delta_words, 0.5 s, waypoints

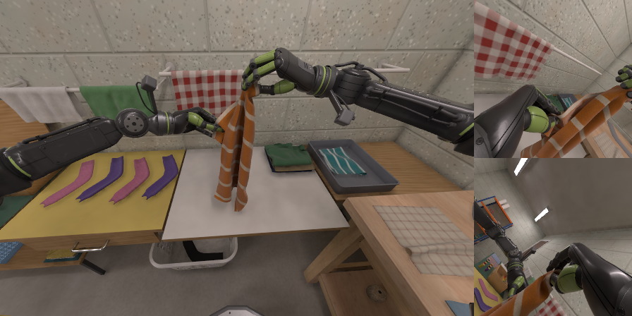R 28 114 386, -86 44 25, -50 -83 -26, 0, tips 14 45 121, 22 55 125, 4 56 124, -12 52 122, -27 54 109. L -48 238 423, 92 37 -12, -13 0 -99, 0, tips 14 -41 125, 22 -50 126, 3 -49 126, -13 -47 122, -28 -49 110. Base. Head 0 40. Camera 598, 0 65 76, 100 0 0

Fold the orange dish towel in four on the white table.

R right 1 near 3 tipaway 10 tipright 8t503510496i499491496m500498500r500501500l500500500 L left 3 up 1 near 2 tipleft 1 open 1t504478490i498512495m501507496r500500500l500500500 B500500500
